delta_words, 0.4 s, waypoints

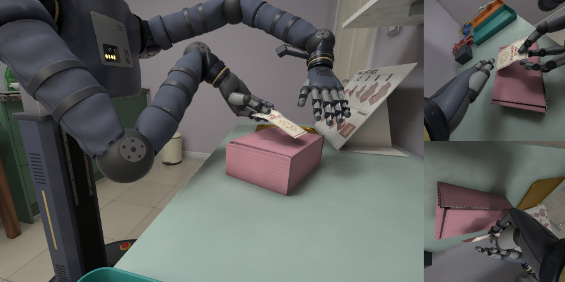R 132 74 517, 77 24 -59, 26 73 64, 2, tips 14 40 123, 21 49 125, 4 66 125, -12 62 121, -29 69 111. L 253 93 542, -6 100 4, 16 -3 99, 30, tips 55 -104 74, 27 -143 97, 4 -153 102, -17 -144 97, -40 -122 87. Base. Camera 1011, 0 27 96, 100 -1 0

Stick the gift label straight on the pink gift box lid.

R right 1 down 5 tipaway 1 tipleft 1 close 2t502505499i499495498m500500500l500500500 L left 3 down 2 tipaway 2 cw 6 open 1t501500500i500500500m500500500r500500500l499498497 B500500500
